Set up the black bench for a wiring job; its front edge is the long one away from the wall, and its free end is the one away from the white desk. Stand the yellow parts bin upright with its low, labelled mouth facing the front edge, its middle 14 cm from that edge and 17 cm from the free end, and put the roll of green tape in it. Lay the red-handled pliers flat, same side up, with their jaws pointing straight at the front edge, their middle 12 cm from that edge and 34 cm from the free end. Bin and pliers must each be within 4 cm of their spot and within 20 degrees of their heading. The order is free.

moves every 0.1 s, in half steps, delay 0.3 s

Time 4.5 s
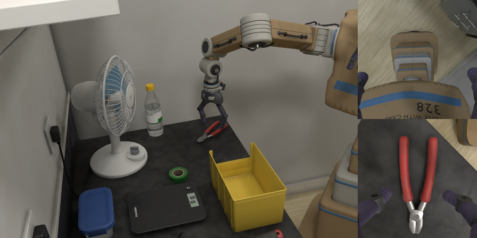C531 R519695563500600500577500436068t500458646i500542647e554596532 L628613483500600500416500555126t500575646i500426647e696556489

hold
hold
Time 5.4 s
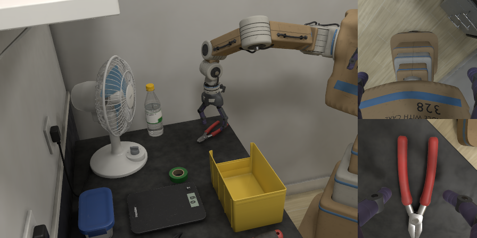C531 R519699562500600500577500436068t500458646i500542647e553598532 L628614483500600500416500555126t500575646i500426647e696556489

hold
hold
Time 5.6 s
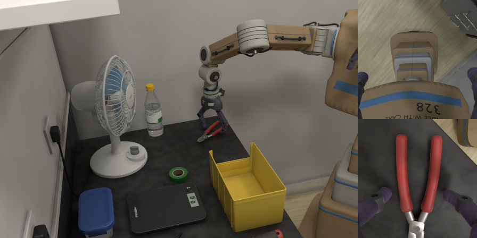C531 R519702562501600500577499436068t500458646i500542647e552601532 L628614483500600500416500555126t500575646i500426647e696556489

Rt500506500i500494500
Rt500512500i500488500
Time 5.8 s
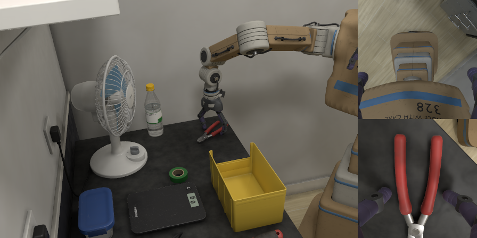C531 R519703562501600500577499436068t500458646i500542647e552601532 L628613483500600500416500555126t500575646i500426647e696556489

R502494500t500512500
R502478500t500512500i500488500
R502460500t500502500i500496500
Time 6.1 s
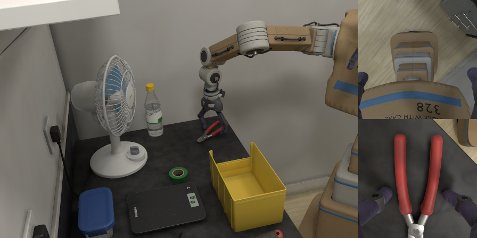C531 R519703562501600500577499436066t500458646i500541647e552601532 L628613483500600500416500555126t500575646i500426647e696556489

R504454501t500509497i500486496
R504462501t500511497i500484496
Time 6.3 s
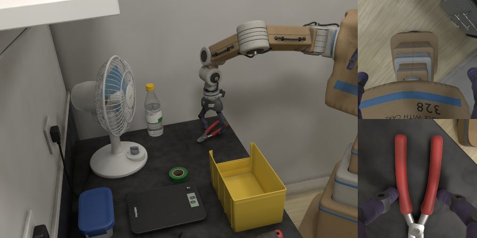C531 R519703563501600500577500436048t500468647i500532647e552601532 L628614483500600500416500555126t500575646i500426647e696556489

R502478500t500512497i500486496
Rt500500501i500501502
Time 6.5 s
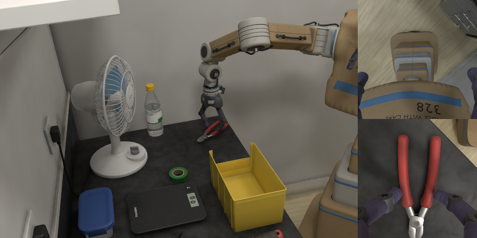C531 R519698562500600500577500436041t500471646i500528647e553599532 L628614483500600500416500555126t500575646i500426647e696556489

Rt500507499i500490498
Rt500496502i500507503
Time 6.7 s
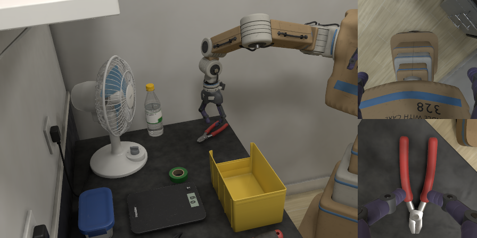C531 R519695563500600500577500436022t500479644i500518644e554596532 L628613483500600500416500555126t500575646i500426647e696556489

Rt500490501i500512502
Rt500476502i500527503
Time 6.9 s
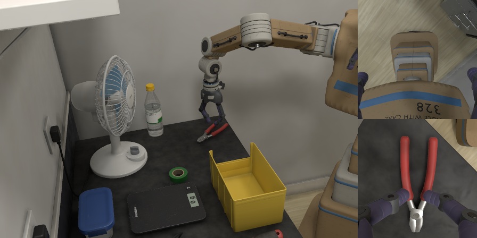C531 R519694563501600500577500436020t500480644i500517644e554595532 L628614483500600500416500555126t500575646i500426647e696556489

Rt500479501i500523501
hold
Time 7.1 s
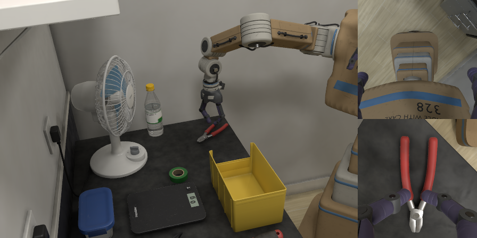C531 R519694563501600500577500436018t500481645i500516645e554595532 L628614483500600500416500555126t500575646i500426647e696556489

hold
hold
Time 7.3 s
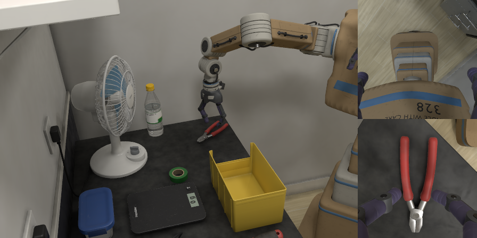C531 R519694563501600500577500436048t500466646i500531647e554595532 L628614483500600500416500555126t500575646i500426647e696556489

hold
hold
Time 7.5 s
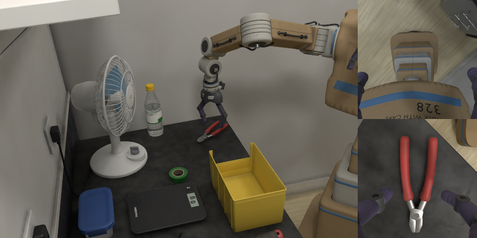C531 R519694563501600500577500436064t500459646i500539647e554595532 L628614483500600500416500555126t500575646i500426647e696556489

R504516499
R504536499500498502500
R502540500
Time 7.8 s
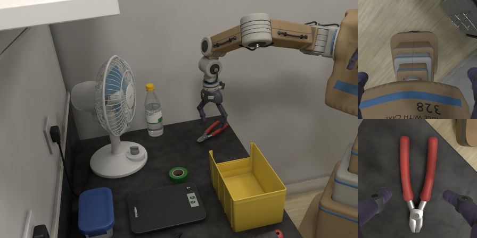C531 R519694563501600500577500436067t500458646i500541646e554595532 L628614483500600500416500555126t500575646i500426647e696556489

R502528500
R502512500
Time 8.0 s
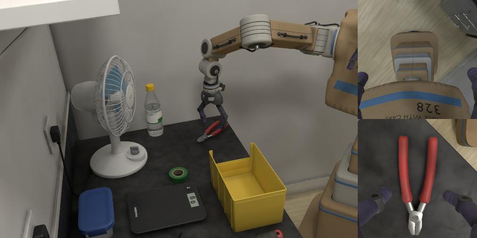C531 R520697562501600500577500436067t500458646i500542646e554596532 L628613483500600500416500555126t500575646i500426647e696556489

hold
hold
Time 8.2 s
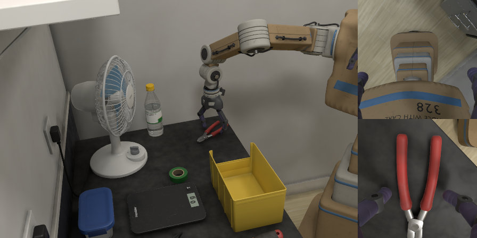C531 R519702562500600500577500437067t500458646i500542646e553600531 L628614483500600500416500555126t500575646i500426647e696556489

Rt500506500i500494500
R502498500t500512500i500488500
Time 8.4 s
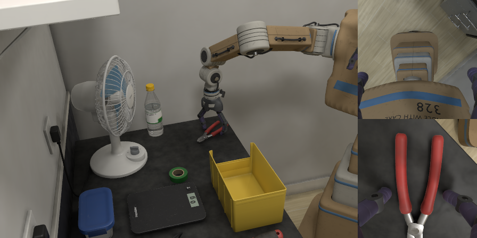C531 R519703562500600500577500437067t500458646i500542646e552601531 L628614483500600500416500555126t500575646i500426647e696556489

Rt500512500i500488500
Rt500512500i500488500
Rt500500499i500488500
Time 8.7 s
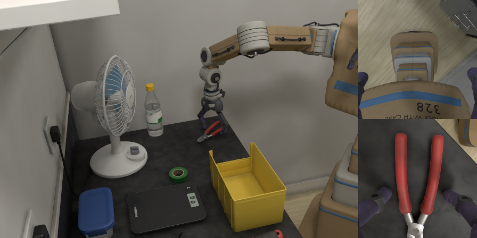C531 R519703562500600500577500437066t500459646i500541647e552601531 L628613483500600500416500555126t500575646i500426647e696556489

Rt500510497i500487497
R504498501t500520494i500473491
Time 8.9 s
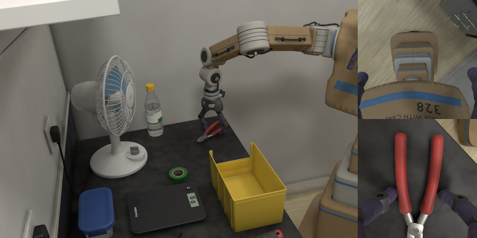C531 R519703562500600500577500437050t500467646i500534647e552601532 L628613483500600500416500555126t500575646i500426647e696556489

Rt500529490i500464484
hold
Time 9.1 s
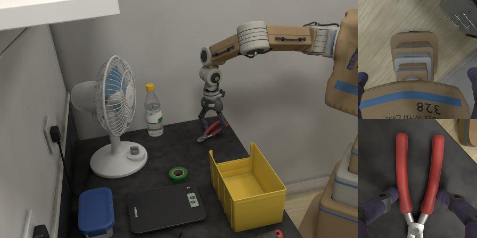C531 R519703562500600500577500437047t500467646i500531647e552601532 L628614483500600500416500555126t500575646i500426647e696556489

R504494501t500529490i500463484
R504478501
R502460500t500528490
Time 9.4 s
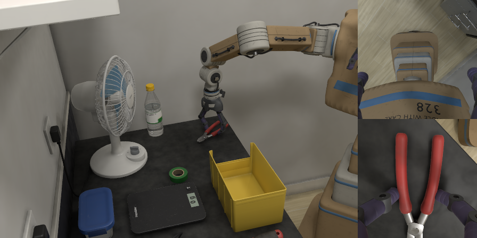C531 R519703562500600500577500437043t500470646i500530646e552601532 L628614483500600500416500555126t500575646i500426647e696556489

R502454500
R502458500
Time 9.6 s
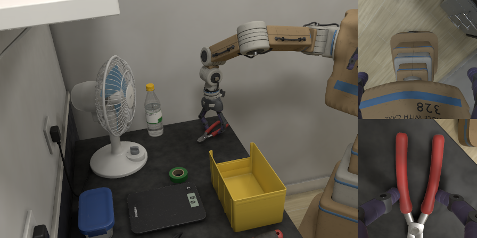C531 R519703562500600500577500437043t500470646i500530646e552601531 L628614483500600500416500555126t500575646i500426647e696556489

R502474500
hold
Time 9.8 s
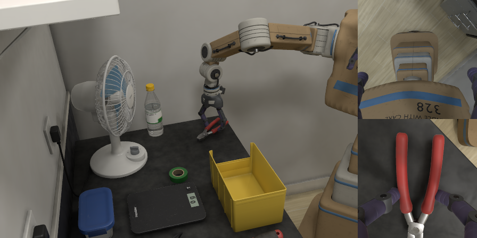C531 R519698562500600500577500437043t500470646i500530646e553599531 L628614483500600500416500555126t500575646i500426647e696556489

hold
R504496499
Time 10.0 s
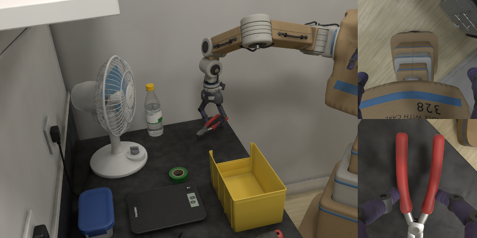C531 R519694562500600500577500437043t500470646i500530646e554596531 L628613483500600500416500555126t500575646i500426647e696556489

R505496497500498500500e500498502
R503496488500486500500e503498497
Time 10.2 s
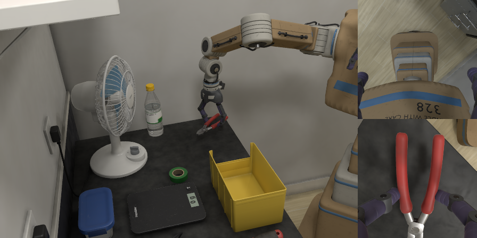C531 R519694562500600500577500437043t500470646i500530646e554595531 L628614483500600500416500555126t500575646i500426647e696556489

R501496478500468500500
R500496463500446500500
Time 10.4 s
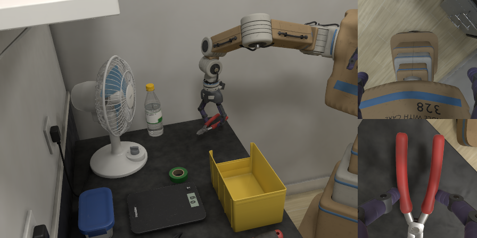C531 R519694562500600500577500437043t500470646i500530646e555595531 L628614483500600500416500555126t500575646i500426647e696556489

R502496449500428500500
R502496441500420500500
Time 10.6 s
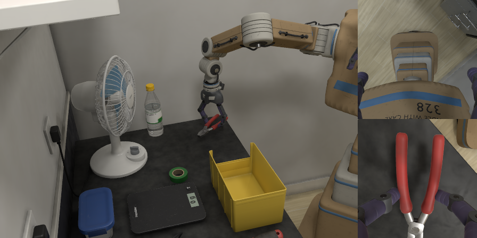C531 R519694560500600500582500443043t500470646i500530646e555595531 L628614483500600500416500555126t500575646i500426647e696556489

R502498439500416500500
R502498441500416502500
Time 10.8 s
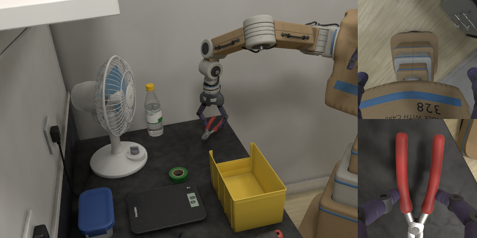C531 R519694557500600500590500457043t500470646i500530646e556596528 L628613483500600500416500555126t500575646i500426647e696556489

R502496441498416501500
R500496438498416500500
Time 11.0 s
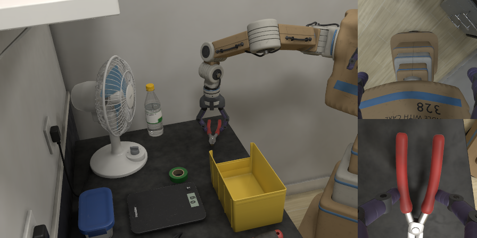C531 R519695549500600501600500494043t500470646i500530646e559598524 L628614483500600500416500555126t500575646i500426647e696556489

R500498438500414500500
R500498438500414500500
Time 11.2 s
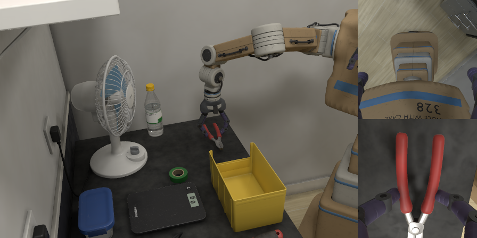C531 R519695542500600500597500526043t500470646i500530646e561600520 L628614483500600500416500555126t500575646i500426647e696556489

R500496438498414500500
R500496438498414500500e511506488
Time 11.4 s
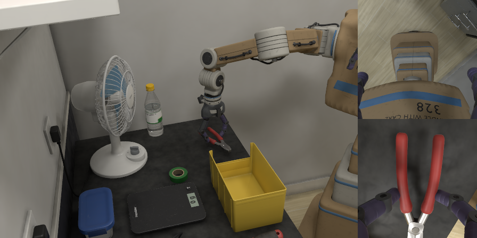C531 R518695536500600500584500555043t500470646i500530646e563602517 L628614483500600500416500555126t500575646i500426647e696556489

R502498441498418500500e508498494
R501500445498422501500e503506497
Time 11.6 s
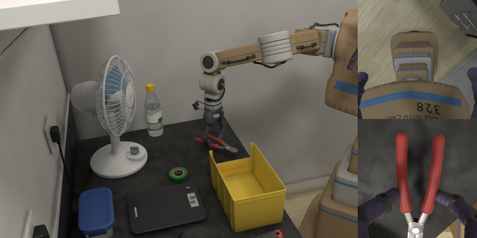C531 R518695529500600501561499579043t500470646i500530646e565604514 L628614483500600500416500555126t500575646i500426647e696556489

R502506449500428502500
R503518462500446500500
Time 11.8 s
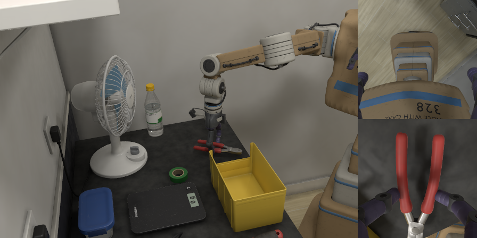C531 R518695522500600501533499594043t500470646i500530646e567605513 L628614483500600500416500555126t500575646i500426647e696556489

R502524474498464500500
R501524488498482501500
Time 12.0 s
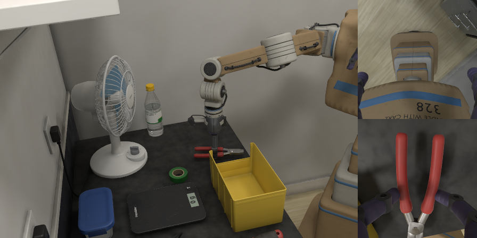C531 R518696516500600500504500600043t500470646i500530646e568605512 L628614483500600500416500555126t500575646i500426647e696556489

R502520499500494502500
R504508501
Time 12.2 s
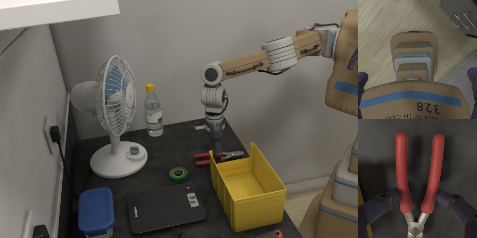C531 R518699512501600501486499599043t500470646i500530646e568608511 L628614483500600500416500555126t500575646i500426647e696556489

hold
hold
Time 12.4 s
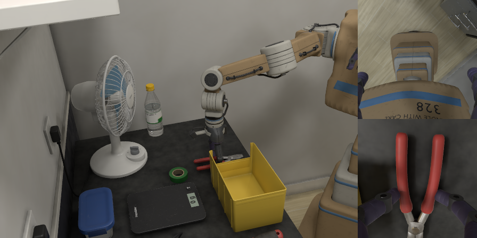C531 R517702511500600500481500598043t500470646i500530646e567611511 L628614483500600500416500555126t500575646i500426647e696556489

R504500501t500521494i500470490
Rt500507499i500489498
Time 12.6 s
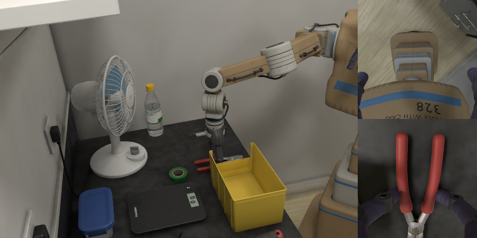C531 R517703511500600500481500598043t500470646i500530646e568612511 L628613483500600500416500555126t500575646i500426647e696556489

Rt500499500i500501500
Rt500497500i500503500
Rt500495500i500504500
Rt500492500i500507500
Rt500494500i500507500
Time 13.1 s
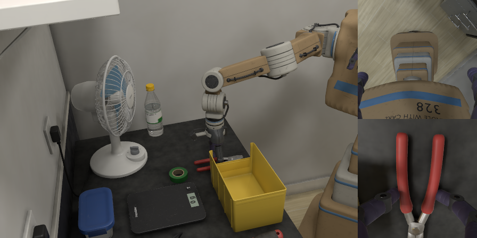C531 R517703511500600500481500598045t500469646i500531647e568612511 L628614483500600500416500555126t500575646i500426647e696556489

R501498502i500507500
Ri500506500
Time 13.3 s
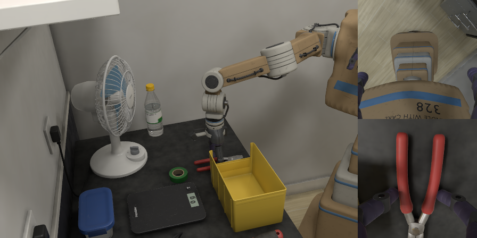C531 R517703511500600500481500598048t500468646i500533646e568612511 L628614483500600500416500555126t500575646i500426647e696556489

hold
hold
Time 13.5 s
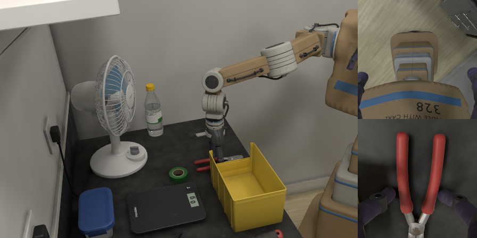C531 R518703511500600500481500598057t500462646i500536646e568612511 L628614483500600500416500555126t500575646i500426647e696556489

Ri500502501
Rt500503500i500497500
